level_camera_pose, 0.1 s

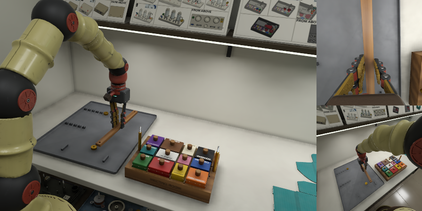R -146 607 1005, 0 100 0, 92 0 -40, 23. Base. Camera 1545, 3 45 89, 100 -6 0
R464652501500600500592500460023 B500500500

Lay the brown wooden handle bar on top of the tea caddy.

R467645499500600500585500448000
